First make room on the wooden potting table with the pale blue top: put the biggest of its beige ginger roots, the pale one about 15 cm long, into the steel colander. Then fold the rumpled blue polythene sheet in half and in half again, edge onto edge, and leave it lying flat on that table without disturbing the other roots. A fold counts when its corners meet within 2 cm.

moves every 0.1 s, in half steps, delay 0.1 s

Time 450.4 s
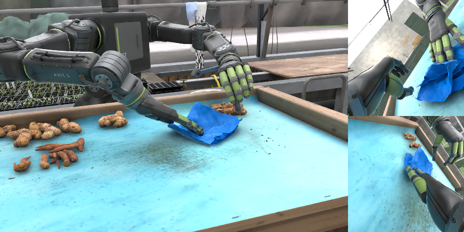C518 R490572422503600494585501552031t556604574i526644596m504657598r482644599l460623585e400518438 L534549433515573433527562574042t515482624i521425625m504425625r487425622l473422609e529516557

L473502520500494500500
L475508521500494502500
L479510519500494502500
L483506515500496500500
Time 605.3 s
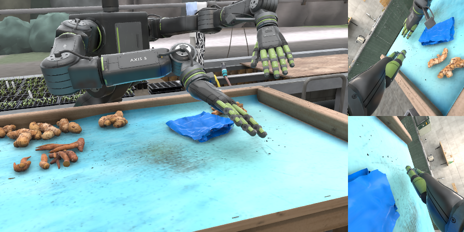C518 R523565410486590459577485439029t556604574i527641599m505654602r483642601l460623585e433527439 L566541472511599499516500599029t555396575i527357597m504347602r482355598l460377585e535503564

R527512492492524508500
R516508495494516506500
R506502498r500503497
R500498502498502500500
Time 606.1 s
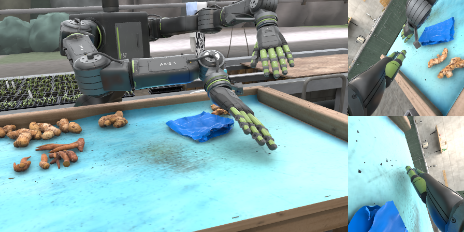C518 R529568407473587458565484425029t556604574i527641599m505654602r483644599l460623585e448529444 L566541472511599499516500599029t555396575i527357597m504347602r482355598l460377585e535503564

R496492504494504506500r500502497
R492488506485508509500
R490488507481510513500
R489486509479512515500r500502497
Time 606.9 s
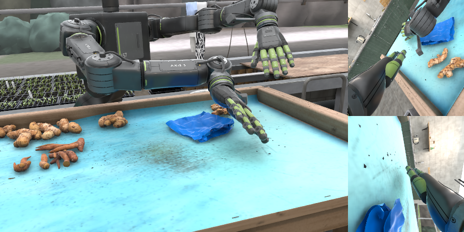C518 R525564408456571445558476422029t556604574i527641599m505654602r483642602l460623585e455529447 L566541473510599499516500599029t555396575i527357597m504347602r482355598l460377585e535503564

R494492506490506507500
Rr500503497
hold
hold
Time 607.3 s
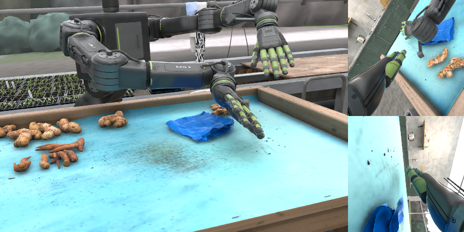C518 R524563408450563441556472422029t556604574i527641599m505654602r483641602l460623585e457529449 L566541472510599499516500599029t555396575i527357597m504347602r482355598l460377585e535503564

R500500502504498496500r500502497
R504502500510494493500r500502497
R508506498517490489500
R510508499523488485500r500502497
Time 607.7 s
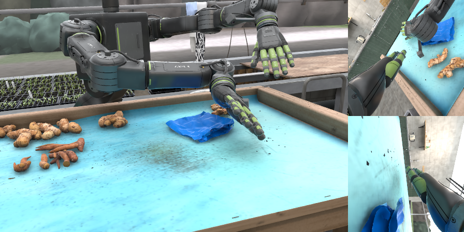C518 R524563408452567443557474422029t556604574i527641599m505654602r483643600l460623585e456529448 L566541472510599499516500599029t555396575i527357597m504347602r482355598l460377585e535503564

R510508499525486483500
R510506499525484481500
R504502504523480483500r499502497
R496496508521476485500
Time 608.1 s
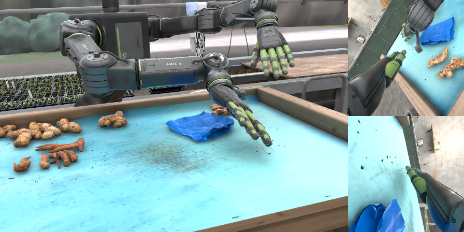C518 R527566407466581452563482424029t556604574i527641599m505654602r483642601l460623585e450529445 L566541472510599499516500599029t555396575i527357597m504347602r482355598l460377585e535503564

R487488513517472487500
R479484517513472489500r500503497
R475482521509470490500e431486480
R475478521509468490500
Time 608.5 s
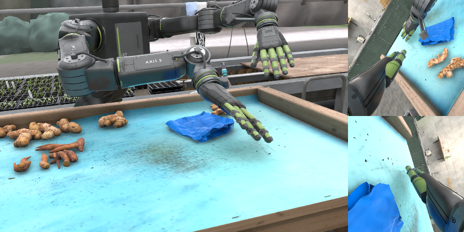C518 R526566410482589458575485436029t556604574i527641599m505654602r483642602l460623585e438529440 L566541472510599499516500599029t555396575i527357597m504347602r482355598l460377585e535503564

R473478522509468490500r500502497
R473480522509468490500r500502497
R473480520508468492500
R475480521510468493500r500502497
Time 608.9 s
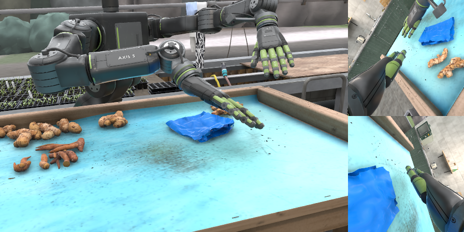C518 R521562414498592462587483454029t556604574i527641599m505654602r483643600l460623585e422525437 L566541473510599499516500599029t555396575i527357597m504347602r482355598l460377585e535503564

R475484519510468493500
R477488517510468493500
R479494515510468495500r499502497
R481498515510468495500
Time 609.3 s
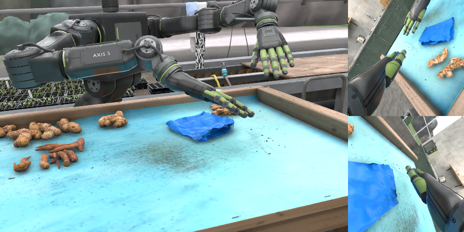C518 R516560418511595470595481475029t556604574i527641599m505654602r483642601l460623585e410522437 L566541473510599499516500599029t555396575i527357597m504347602r482355598l460377585e535503564

R483502511510468495500
R485504509512468497500r500503497
R487506509512468497500
R487506509510466497500 L498498504
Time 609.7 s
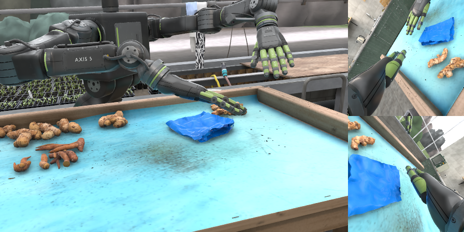C518 R512560420520596482598479497029t556604574i527641599m505654602r482642601l460623585e403520437 L565541473511599499516500599029t555396575i527357597m504347602r482355598l460377585e535503564

R487506511510466497500r500502497 L492504502498500500500
R487506511510468497500r500502497 L484512501
R487508511512468499500 L472528498496502500500
R487508511512466499500r500502497 L458540494494502500500e515520519
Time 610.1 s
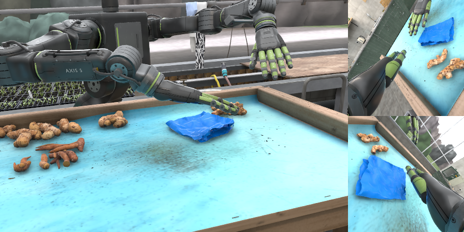C518 R510562422526596495595475519029t556604574i527641599m505654602r483643600l460623585e402520438 L564543472511599498516500599029t555396575i527357597m504347602r482355598l460377585e536504565

R489510511510466497500 L446552491492502498500
R489514509510468497500 L441558488492502498500
R492522508510468497500r500502497 L443560489492504500500
R496532508510468497500 L451552489494504500500
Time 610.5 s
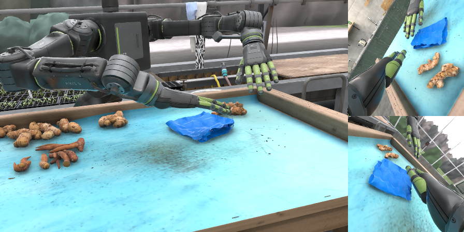C518 R508565424527596510587471539029t556604574i527641599m505654602r483642601l460623585e405524438 L554554469512599493518505598029t555396575i527357597m504347602r482355598l460377585e539509570

R500534506508476496500 L464542494496502500500
R502532504504486498500r499502497 L476530495
R502526504502492500500 L486524497498500500500
R502522504500496500500e516506501 L488520497
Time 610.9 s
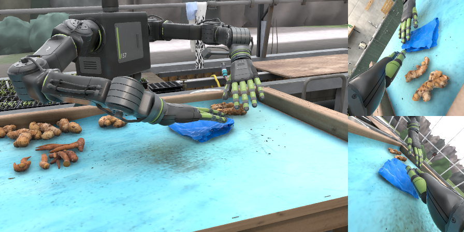C518 R508572425527594521578466552029t556604574i527641599m505654602r483641602l460623585e412530438 L546564467512599490519508598029t555396575i527357597m504347602r482355598l460377585e539515570

R502518502r500503497 L490520495
R500516502 L494520496
R500518502500500500500 L496518496
R500516502r500502497 L496512498
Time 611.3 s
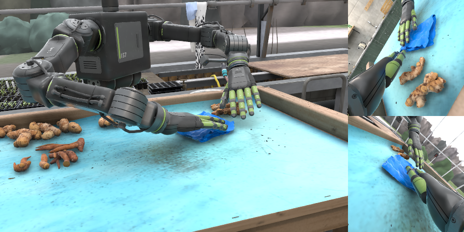C518 R508577426527594521577466553029t556604574i527641599m505654602r483643600l460623585e414531438 L544569465512599490520508598029t555396575i527357597m504347602r482355598l460377585e538518569

R500508504r500502497 L496506500
hold
hold
hold
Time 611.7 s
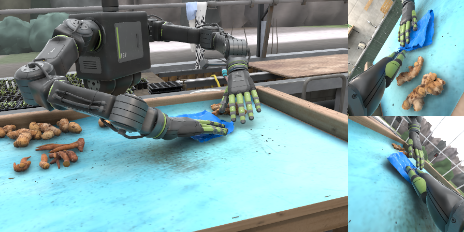C518 R508579426527594522577465553029t556604574i527642599m505654602r483643600l460623585e415532439 L544571464512599489519508598029t555396575i527357597m504347602r482355598l460377585e537519568

L498498502
L496498500
L494498496
L494496494
L494496494
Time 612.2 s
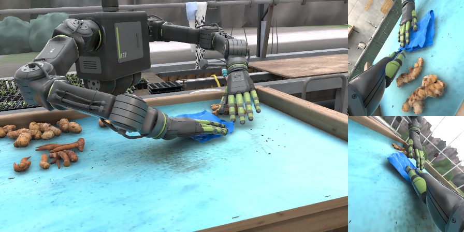C518 R508579426527594522577465553029t556604574i527642599m505654602r483643600l460623585e415532439 L543571463512599489519508598029t555396575i527357597m504347602r482355598l460377585e537519567

L494498496
L494498496
L494498494
L496500494
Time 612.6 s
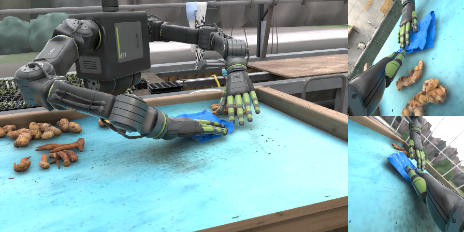C518 R508579426527594522577465553029t556604574i527642599m505654602r483643600l460623585e415532439 L542571461512599489519508598029t555396575i527357597m504347602r482355598l460377585e535519565

L496502494
L496502496
L494502496
L496504498
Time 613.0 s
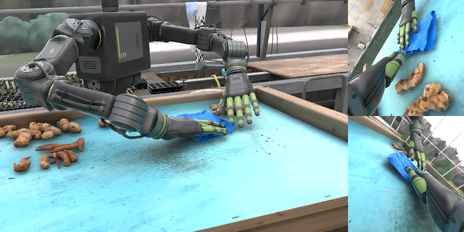C518 R508579426527594522577465553029t556604574i527642599m505654602r483643600l460623585e415532439 L541572459512599489519508598029t555396575i527357597m504347602r482355598l460377585e534520563

L498502500
L498500502
L498498502
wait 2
L500496508i500499500
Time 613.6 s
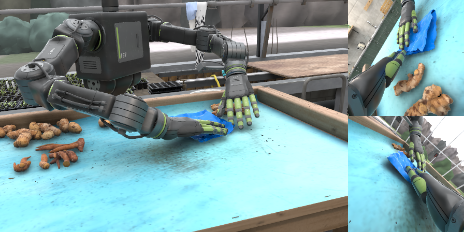C518 R508579426527594522577465553029t556604574i526642599m505654602r483643600l460623585e415532439 L541572459512599489519508598030t555396575i527357597m504347602r482355598l460377585e533520562

L503496512e506490508
L505496514e507490510
L507494516i500501501e507498510
L505492518
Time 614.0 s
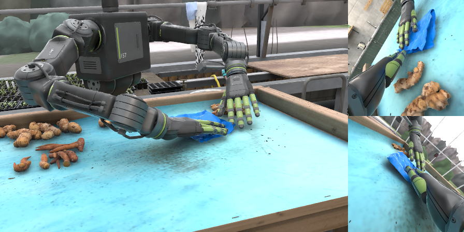C518 R508579426527594522577465553029t556604574i527642599m505654602r483643600l460623585e415532439 L542572460512599489519508598030t555396575i527356596m504347602r482355598l460377585e534519564

L507492518
L505492516
L505492514
L503494510
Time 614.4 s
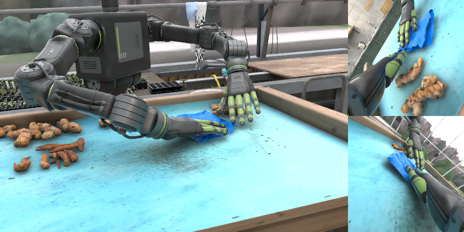C518 R508579426527594522577465553029t556604574i527642599m505654602r483643600l460623585e415532439 L543571463512599489519508598030t555396575i527357597m504347602r482355598l460377585e537519567

hold
hold
R500490502 L502498500
R500480502 L506500496
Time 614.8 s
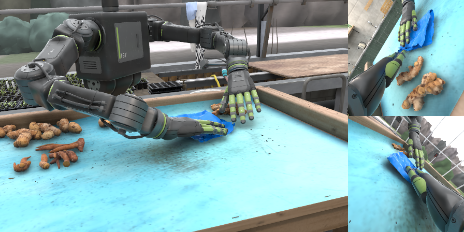C518 R508579426527594522577465553029t556604574i527642599m505654602r483643600l460623585e415532439 L544571464512599489519508598030t555396575i527357597m504347602r482355598l460377585e537518568

R500472502r500502497 L510500495
R502470500 L510500495
R510476497 L508500494
R518486493r500502497 L506500496
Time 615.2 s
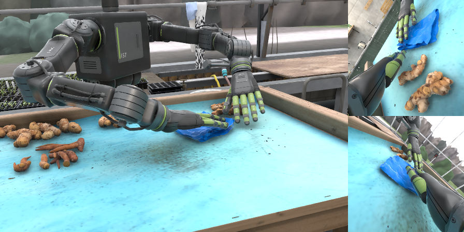C518 R509574425527594521577466554029t556604574i527641599m505654602r483642601l460623585e415531438 L546571463512599489519508598030t555396575i527357597m504347602r482355598l460377585e536519566

R516500495 L504498498
R510512499
R504518500r499502497
R502518502
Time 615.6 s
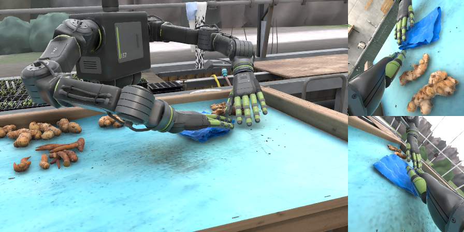C518 R512575424527594522577466553029t556604574i527641599m505654602r483642602l460623585e419531438 L547572462512599489520508598030t555396575i527357597m504347602r482355598l460377585e535520564

R502516502
R502514504r500503497
L500498504
hold
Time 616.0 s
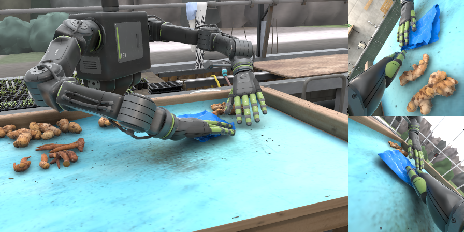C518 R512579424527594521577466553029t556604574i527642599m505654602r483642601l460623585e420533439 L547571462512599489520508598030t555396575i527357597m504347602r482355598l460377585e535520564

Rr500502497
Rr500502497
hold
Rr500502497 L494496508
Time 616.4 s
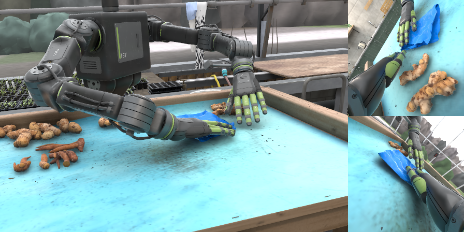C518 R512579424527594521577466553029t556604574i527642599m505654602r483643600l460623585e420533439 L547572462512599489519508598030t555396575i527357597m504347602r482355598l460377585e535520564

L487496511
L485496511
L484498507
L488498501
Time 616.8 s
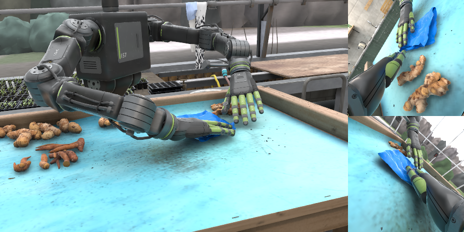C518 R512579424527594521577466553029t556604574i527642599m505654602r483642601l460623585e420533439 L545571463512599489519508598030t555396575i527357597m504347602r482355598l460377585e536519566

Rr500502497 L492498496
L494500494
L494500494
L496500494
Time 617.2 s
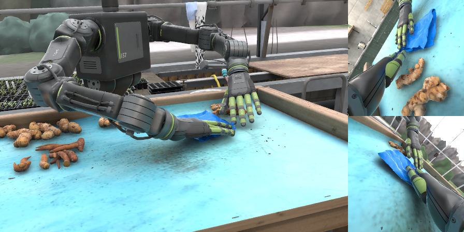C518 R512579424527594521577465553029t556604574i527642599m505654602r483642601l460623585e420533439 L543572462512599489519508598030t555396575i527357597m504347602r482355598l460377585e535519565

Rr499502497 L496500494
L496500494
L496498496
Li500500499
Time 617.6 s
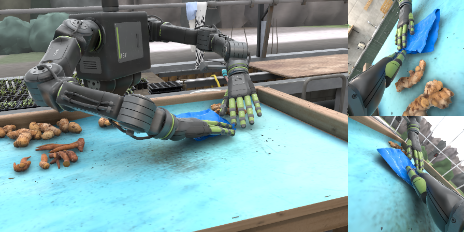C518 R512579424527594521577465553029t556604574i527642599m504654602r483642601l460623585e420533439 L543572460512599489519508598030t555396575i527357597m504347602r482355598l460377585e534520563

L498498502
hold
Rr500503497
hold
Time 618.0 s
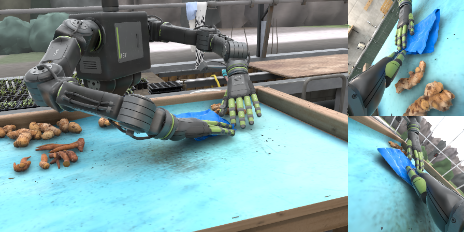C518 R512579424527594521577465553029t556604574i527642599m504654602r483642601l460623585e420533439 L543572459512599489519508598029t555396575i527357597m504347602r482355598l460377585e533520563

L504496508
Rr500502497 L507494512i500499499
Rr500502497 L509494517i500499500
L507494518
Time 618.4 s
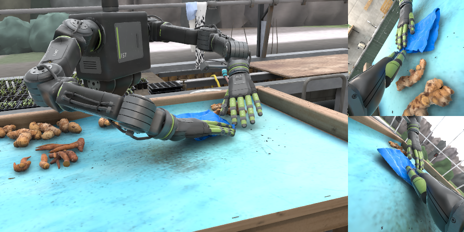C518 R512579424527594521577466553029t556604574i527642599m504654602r483644599l460623585e420533439 L544572461512599489519508598030t555396575i527356596m504347602r482355598l460377585e534520564

Rr500502497 L509494517i500501501
L507494514
L504494508
Rr500502497
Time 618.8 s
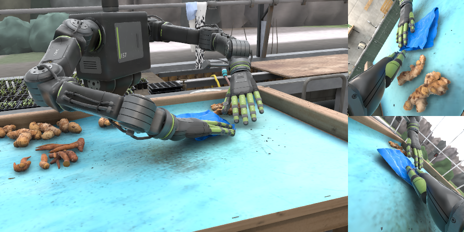C518 R512579424527594521577466553029t556604574i527642599m504654602r483643600l460623585e420533439 L545571463512599489520508598030t555396575i527357597m504347602r482355598l460377585e536520566

hold
hold
L500502498
Rr499502497 L500504492
L499504488
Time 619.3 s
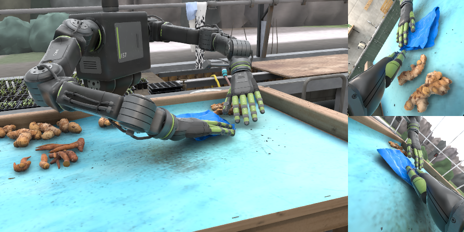C518 R512579424527594521577466553029t556604574i527642599m504654602r483642601l460623585e420533439 L546572463512599489519508598030t555396575i527357597m504347602r482355598l460377585e536520566

L495502488
L492500492
L492498496
L492498498
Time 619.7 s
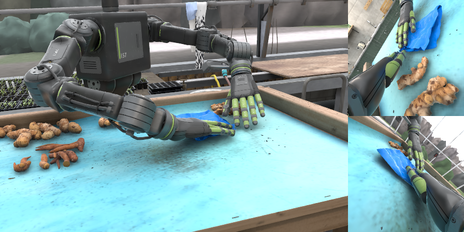C518 R512579424527594521577465553029t556604574i527642599m504654602r483642601l460623585e420533439 L545572460512599489520508598030t555396575i527357597m504347602r482355598l460377585e533521563

L492498498
L492498498
L492496498e492496492
Rr500503497 Le494496494
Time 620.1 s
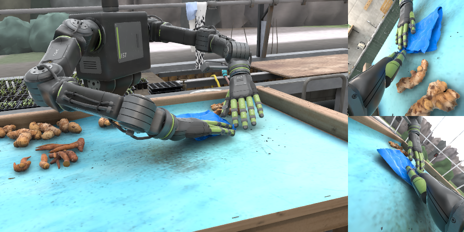C518 R512579424527594521577466553029t556604574i527642599m504654602r483642601l460623585e420533439 L544573458512599489519508598030t555396575i527357597m504347602r482355598l460377585e532521561

hold
hold
Rr500502497
Rr500502497 L500496508
L503494512
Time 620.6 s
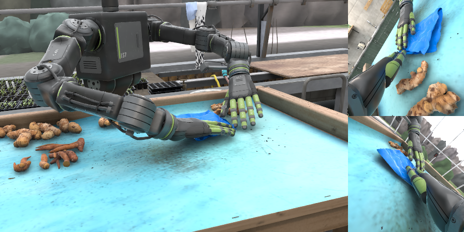C518 R512579424527594521577465553029t556604574i527642599m504654602r483644599l460623585e420533439 L543572458512599489519508598029t555396575i526357597m504347602r482355598l460377585e532520561

Rr500502497 L507494516
L507492520
L507492522
Rr500502497 L505492520
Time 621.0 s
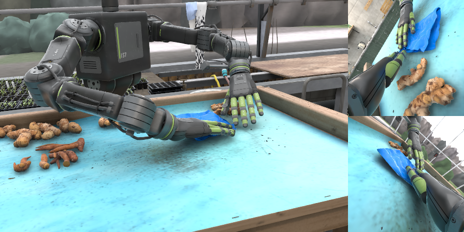C518 R512579424527594521577466553029t556604574i527642599m504654602r483643600l460623585e420533439 L544572461512599489519508598030t555396575i527357597m504347602r482355598l460377585e534520564

L505494514
hold
hold
hold
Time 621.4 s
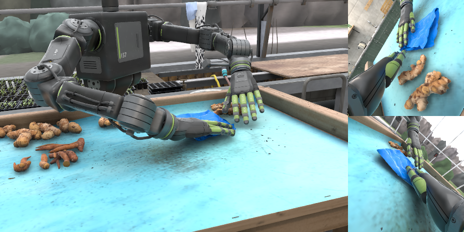C518 R512579424527594521577466553029t556604574i527642599m504654602r483642601l460623585e420533439 L546571463512599489519508598030t555396575i527357597m504347602r482355598l460377585e536519567

R498490504r499502497 L502488506
R498480504 L506478508
R498470504 L513462511e506474504
R496466504r500503497e496484494 L521448515e506470502
R494466502500502500500 L535436520504498500500
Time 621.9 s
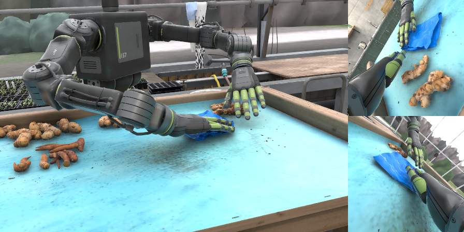C518 R512576424527594521577466554029t556604574i527642599m505654602r482642602l460623585e419532439 L547567464512599489519508598030t555396575i527357597m504347602r482355598l460377585e537517568

R494464500498504500500 L545430523506498502500
R490464499498510502500r500502497 L551432525508498502500
R488456497496516502500r500502497 L551432525508496500500
R488456495494522504500 L543438523508496500500
